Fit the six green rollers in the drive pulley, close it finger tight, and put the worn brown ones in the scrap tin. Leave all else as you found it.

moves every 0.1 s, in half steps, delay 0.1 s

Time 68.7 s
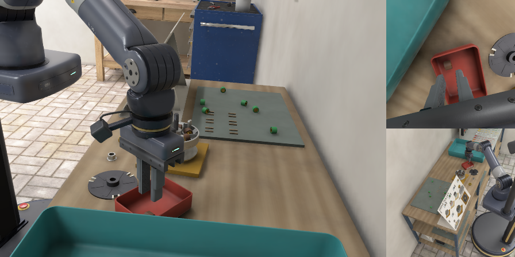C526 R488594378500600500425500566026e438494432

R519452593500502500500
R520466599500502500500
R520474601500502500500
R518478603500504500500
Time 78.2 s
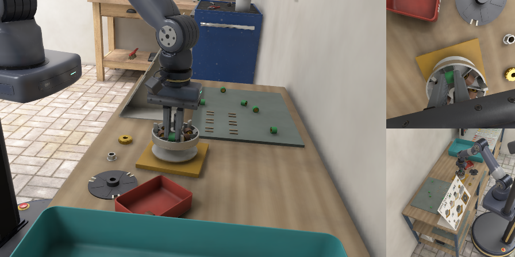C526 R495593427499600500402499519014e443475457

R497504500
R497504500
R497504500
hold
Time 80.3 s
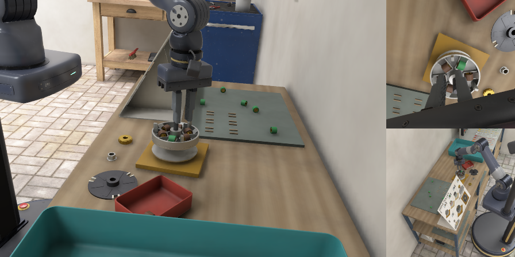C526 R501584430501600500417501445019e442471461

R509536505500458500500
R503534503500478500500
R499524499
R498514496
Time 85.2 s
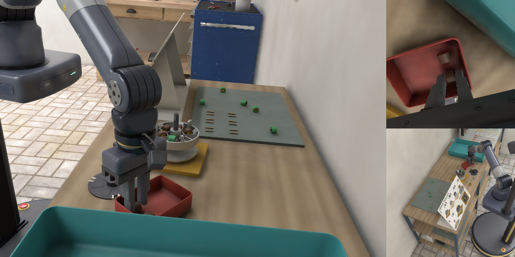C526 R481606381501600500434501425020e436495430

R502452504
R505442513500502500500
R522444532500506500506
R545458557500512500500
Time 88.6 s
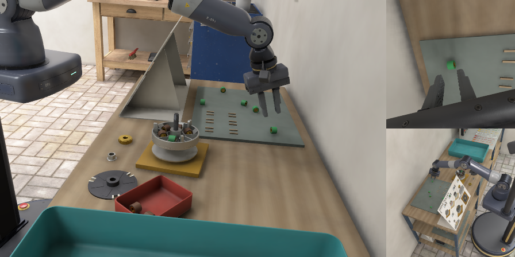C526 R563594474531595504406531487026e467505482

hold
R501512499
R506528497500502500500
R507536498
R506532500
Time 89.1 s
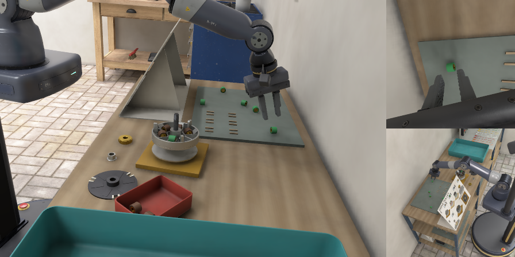C526 R563597474531595504406531488026e468508482

R506528500
R506524500
R504520501
R504516501501500499474
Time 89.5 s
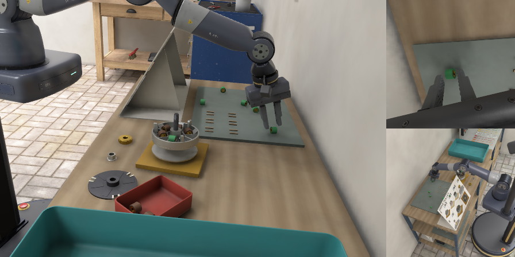C526 R565604474531595503406531488026e470516482

R501510499
hold
hold
hold
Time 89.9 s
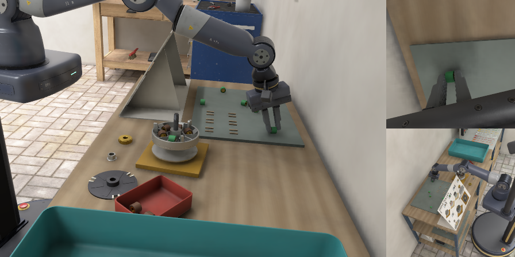C526 R566606474531595504406531488016e470518482

hold
R494480497499500504500
R487462490497498509500
R464446474495488514500
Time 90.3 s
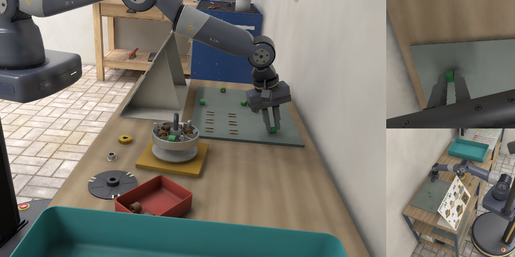C526 R565605474530595504405530488014e470518481

R432442455493480519500
R414448443492474523500
R405458437491470524500
R402466435494468524500
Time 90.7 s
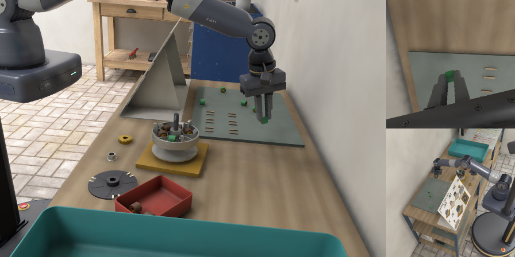C526 R554594466517598502405517475014e466504478

R402470435496468521500
R403474433496468516500
R406476436497468509500
R403478433499468504500
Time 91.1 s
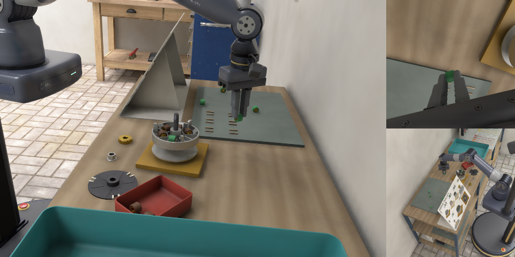C526 R534588452503600500412503453014e459491471

R405484432500470503500
R406488433499470501500
R412490439499470501500
R431492454500476500500
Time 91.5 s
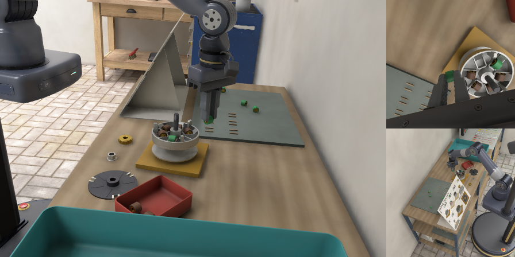C526 R513585438501600500425501433014e449478464

R457498470500484500500
R480500486
hold
R497498500
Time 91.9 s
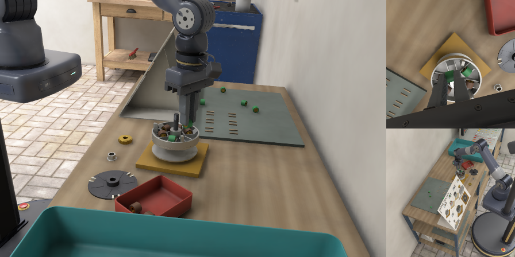C526 R503584430501600500435501424014e443473461

hold
R497502500
R500516500
R501530501
R500532503
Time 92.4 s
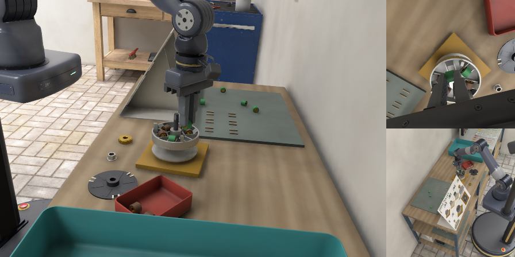C526 R503586430501600500435500424014e444474460

R496526502
R497516500
R497512500
R496508499
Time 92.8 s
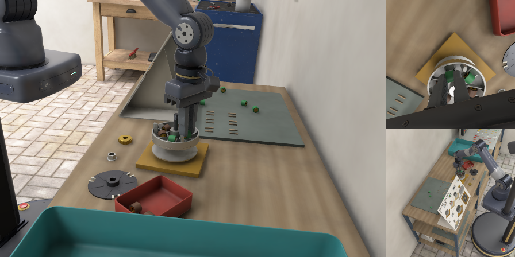C526 R503591430501600500435500424014e446477459

R496508496
R494508494
R491508495
R493510496
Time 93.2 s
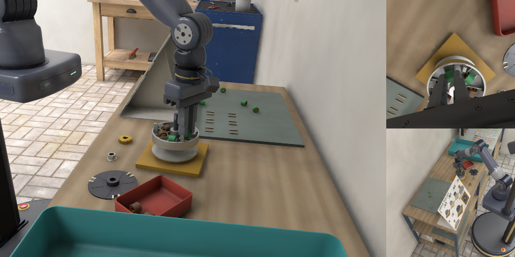C526 R503591430501600501435501424014e446477459

R497510500
R500506500
R500504500
R500502500
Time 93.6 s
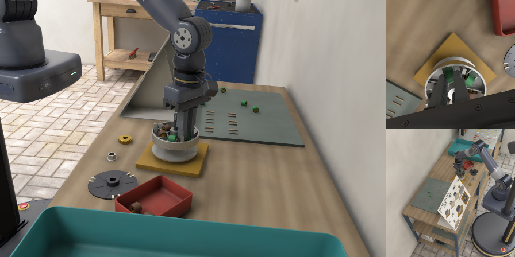C526 R503593430501600500435501424014e447478459

hold
hold
R499502499500500500515
R499502499500500500505
hold
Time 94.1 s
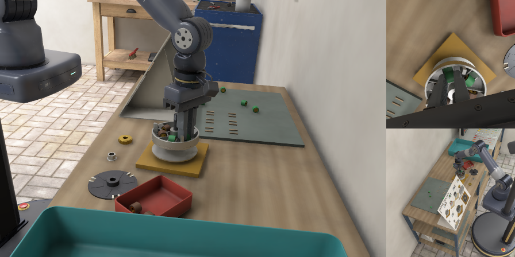C526 R503594430500600500435500424018e447478459

hold
R499490499
R499472499
R500456500500492500500
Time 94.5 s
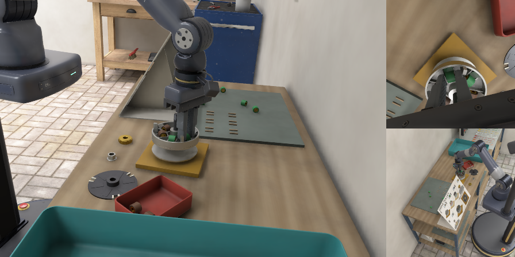C526 R503593430500600500435500424018e447478459

R499448504500480500500
R499456510500462500500
R499474516500440500500
R501488520500426500500
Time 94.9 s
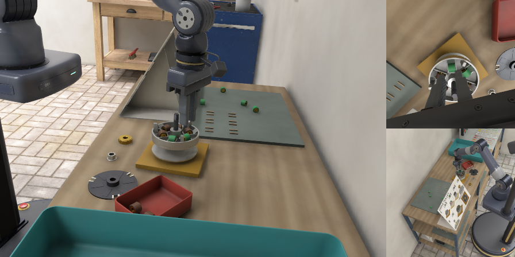C526 R503584431500600500452500412019e443473461

R502496521500422500500
R502504521500422500500
R502514518500422500500
R500524514500436500500
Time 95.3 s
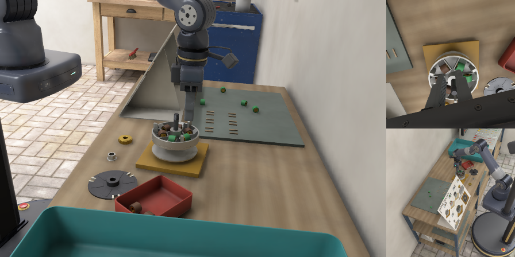C526 R504584436500600500509500400019e444472463

R497534509500464500500
R497534506500484500500
R499524504
R499514504
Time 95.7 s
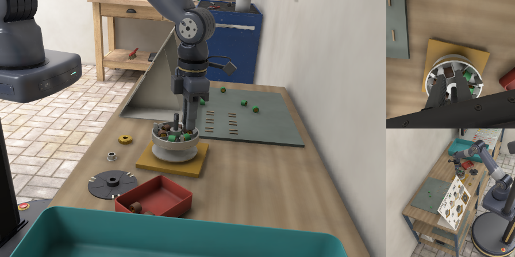C526 R504591437500600500533500406019e446475463

R499510504
R500510503
R500510500
R500508500500500500481
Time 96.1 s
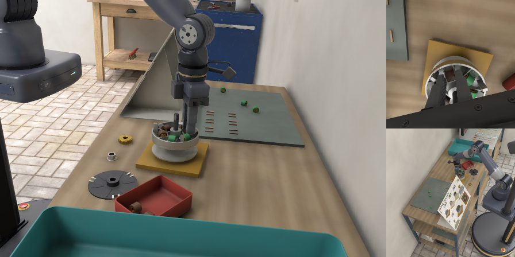C526 R504593438500600500533500406019e448477463

R497502500
hold
hold
hold
hold
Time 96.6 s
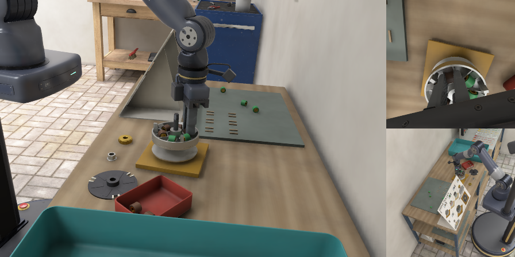C526 R504594438500600500533500406014e448477463

R499478499
R499456499
R498430496
R497416492500498500500
R491424463500490500500
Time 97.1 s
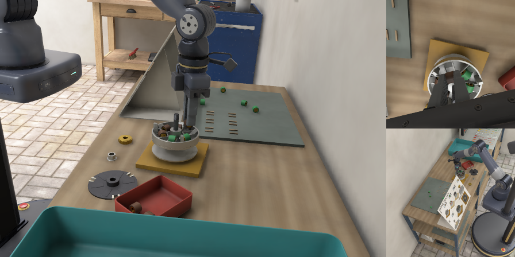C526 R504586438500600500533500406014e445473464

R483448434500482500500
R481476410500478500500
R480498401500474500500
R480518399500474500500
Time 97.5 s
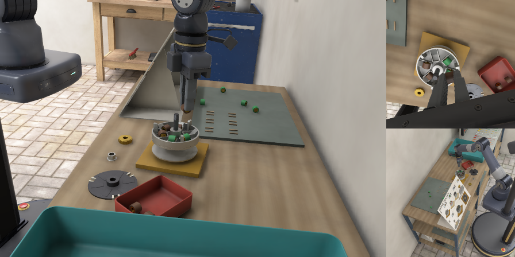C526 R502574425500600500543500410014e439470460

R480528401500474500500
R479534406499474499500
R479540409499476499500
R479548409499476499500
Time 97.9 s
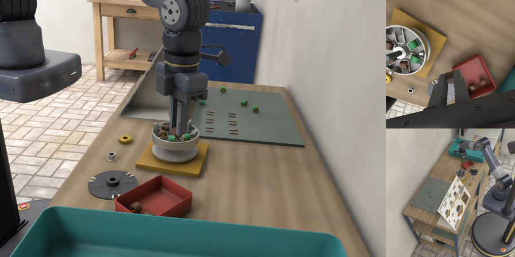C526 R498579404500600501561501420014e440478448

R479554411500478500500
R481564424499480501500
R486572442497484500500
R492570470
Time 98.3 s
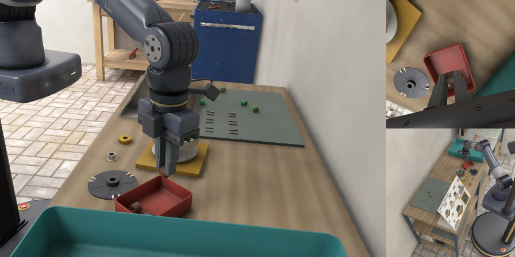C526 R494591385499600501573501432014e440492436

R494564492
R497548500
R499530501
R499512501
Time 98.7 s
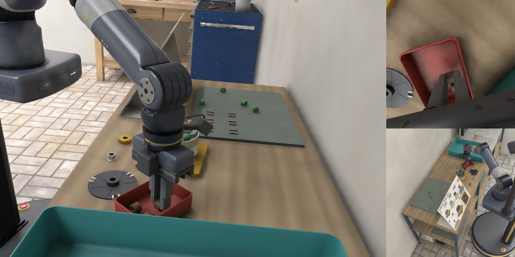C526 R493605381500600500575500434014e442502432

hold
hold
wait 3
R500496503
hold
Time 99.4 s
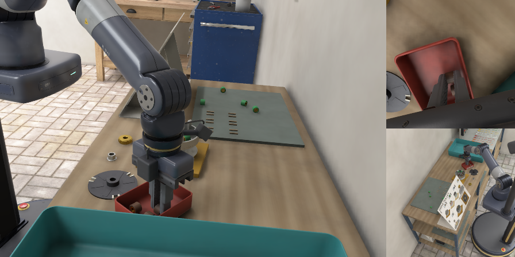C526 R493607381500600500575500434014e442503431

hold
hold
R499498501500500500515
R499498501500500500505
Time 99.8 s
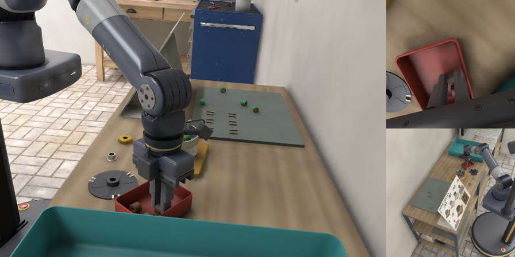C526 R493607381500600500575500434014e442503432

hold
hold
R496488502
R496466502
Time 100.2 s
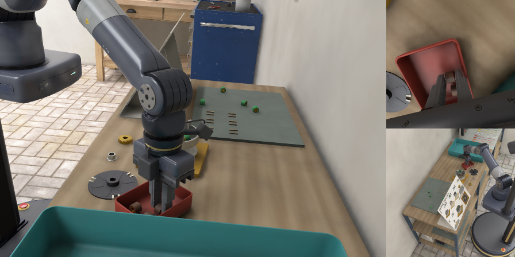C526 R493607381500600500575500434019e442503432

R497438511500498500500
R501414528500496500500
R507408554500494500511
R512424580500492500500
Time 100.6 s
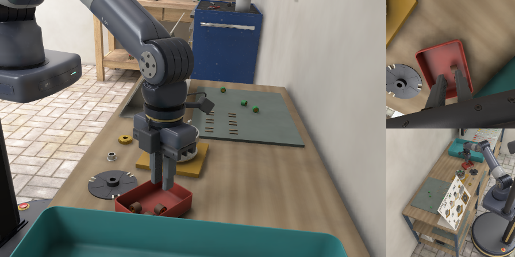C526 R493593385500600500576500436019e440494435

R517446599500488500500
R517462604500488500500
R516472609503488500500
R516478614503486500500
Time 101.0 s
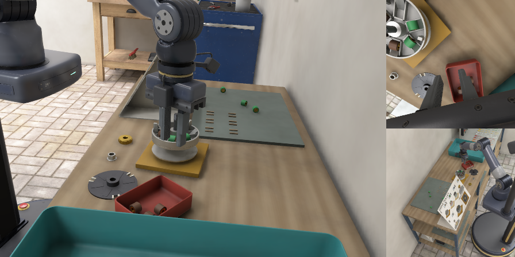C526 R496583403500600499581500441030e440478447

R517484616500486500500
R517488613500486500500
R516492611501486501500
R517496613500486500500
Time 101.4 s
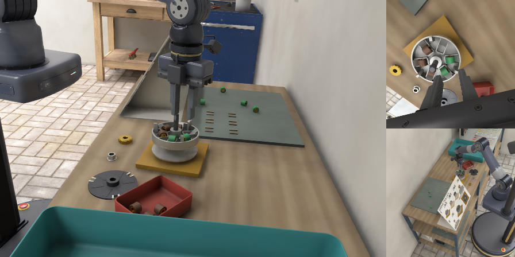C526 R501579431500600500587500451030e440470460

R517500610501488499500
R517504610503488500500
R518508608500486500500
R517510610500486500500
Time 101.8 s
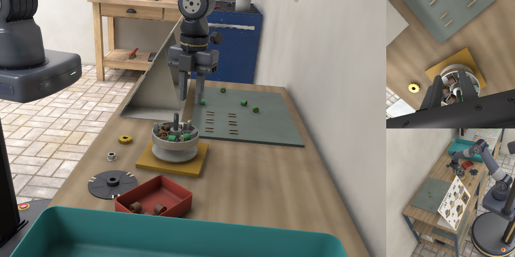C526 R505580455500600500591500460030e442467472

R517512613501486499500
R520514613501486499500
R517516616501486501500
R514518613501488501500
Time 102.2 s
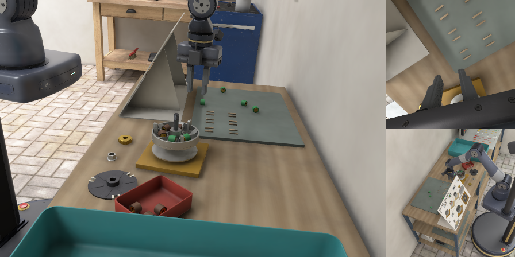C526 R509582476500600500595500468030e446468484

R513522609501488499500
R514524607501486499500
R516526609500486500500
R517526607500488500500
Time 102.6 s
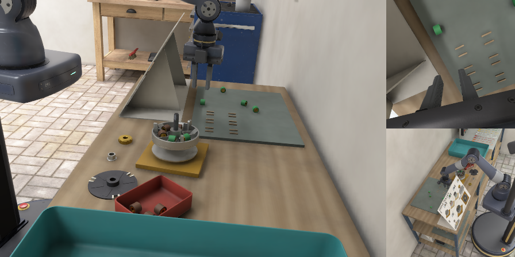C526 R513588503500600500598500479030e450472497

R512528589501490499500
R509526561501492499500
R504518534
R502506513
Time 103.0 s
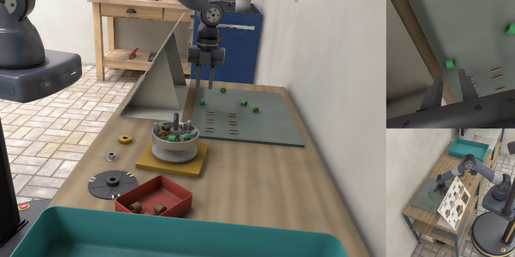C526 R516593520500600500599500486030e454478507

hold
hold
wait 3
R496498496
hold
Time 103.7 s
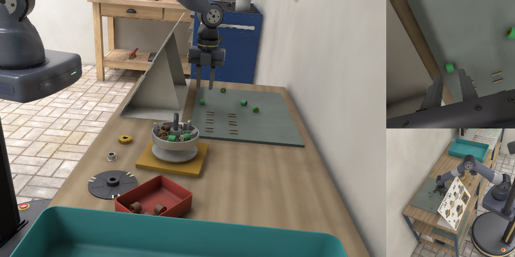C526 R516594521500600500599500486030e454479508

hold
hold
R500518497500496500500
R500536497500494500500
R500544497500494500500
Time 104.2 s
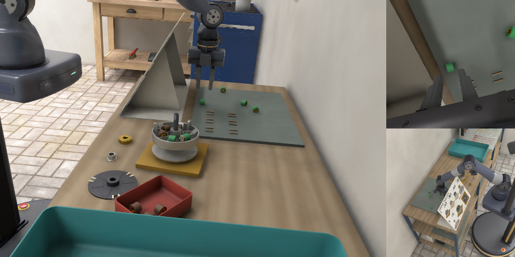C526 R516596521500600500599500487030e455480508

R499542499501494499500
R499532499501496499500
R496520499500498500500
R497506497
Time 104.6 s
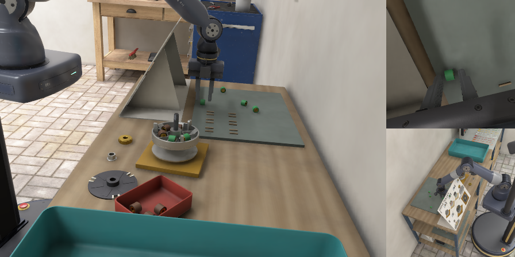C526 R516605521500600500600500491030e458486509

hold
hold
R497498500500500500470
hold
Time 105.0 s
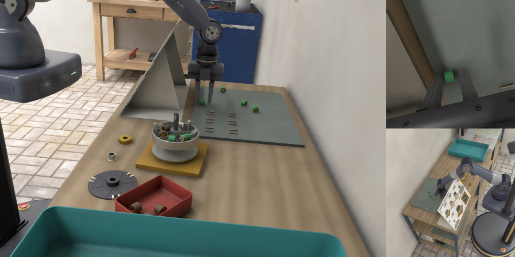C526 R516606521500600500600500491030e458486509

hold
hold
hold
hold
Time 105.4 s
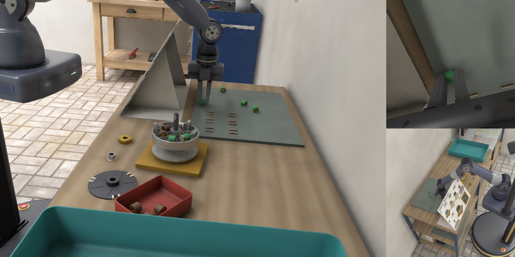C526 R516606521500600500600500492014e458486509

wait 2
R498480496
R497462489500504500500
R493448458500516500500
R487446427500528500500
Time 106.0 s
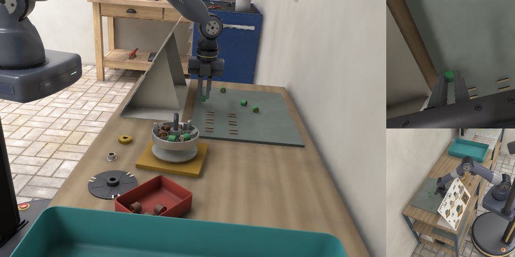C526 R516601519500600500599500489014e457484508

R485454406500536500500
R483466399500540500500
R483472396500540500500
R483474396500540500500
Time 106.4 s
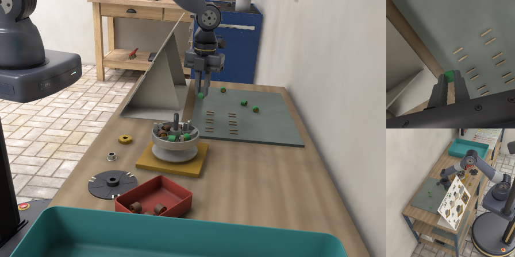C526 R513592499500600500593500462014e453475497

R484476394500542500500
R487478394500542500500
R487482397499542501500
R489484396499542501500
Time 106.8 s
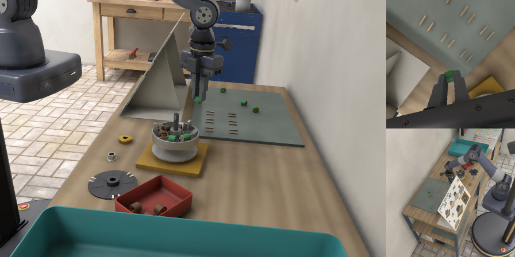C526 R511588479500600501579501439014e449471485

R486484393500542500500
R482484392499542499500
R482486394499542499500
R485488397500540500500
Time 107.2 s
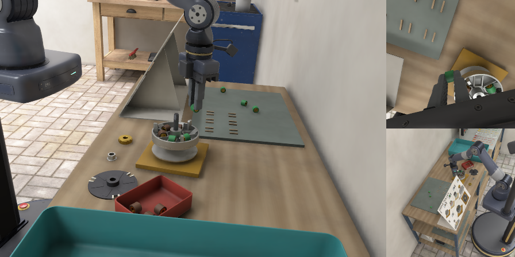C526 R508585456500600501556501417014e446471473

R488494420500532500500
R490496447499522501500
R494498475
hold
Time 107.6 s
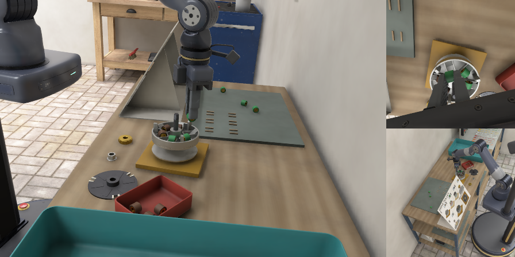C526 R505583437500600501533501406014e444472465

hold
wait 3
R497498503
hold
hold
